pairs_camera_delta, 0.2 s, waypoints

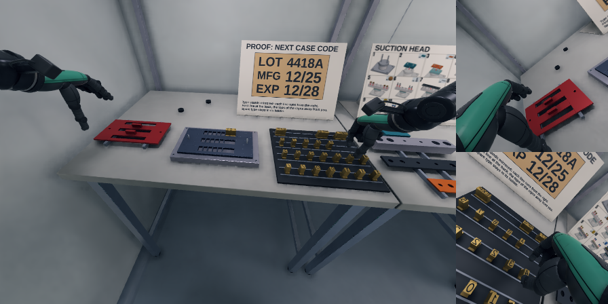R 370 -12 491, -1 74 67, 10 -66 74, 16, tips 15 25 125, 15 69 126, 6 43 74, -10 40 66, -21 39 60. L -358 -115 455, 2 56 83, -11 82 -56, 96, tips 15 12 123, 21 -106 124, 4 -106 125, -13 -107 122, -28 -104 102. Base. Camera 373, 1 -74 -67

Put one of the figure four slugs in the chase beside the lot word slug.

R: position x=+7 y=+6 z=+3 rotation rx=-0.1 ry=+0.1 rz=+0.1 grip=-1 thumb thumb_x=+0 thumb_y=-1 thumb_z=+0 index index_x=-1 index_y=-1 index_z=+0 middle middle_x=+0 middle_y=+0 middle_z=+0 ring ring_x=+0 ring_y=+0 ring_z=+0 little little_x=+0 little_y=+0 little_z=+0 | L: position x=+0 y=+0 z=+0
